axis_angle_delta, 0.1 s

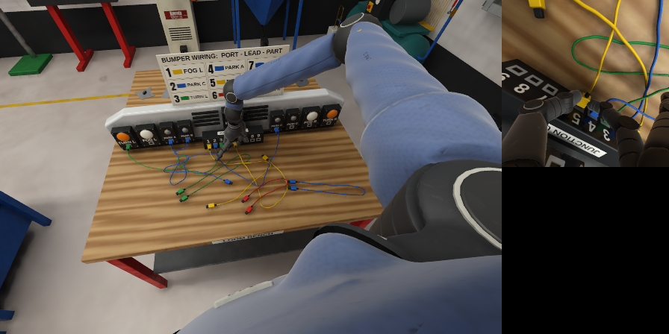R 835 -375 908, 20 -8 -98, -14 98 -11, 65, tips 0 -18 174, 15 126 155, -15 14 177. Base. Head -30 53. Camera 119 -46 1752, 52 -30 -80, -51 -86 0

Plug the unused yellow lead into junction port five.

position: 0.6 0.0 -0.1; rotation: -0.22 -0.29 -0.93 1.1; gripper: 5.0; thumb: 0.0 1.0 -0.2; middle: 0.0 -1.3 -0.3
base: 0.0 0.0 0.0
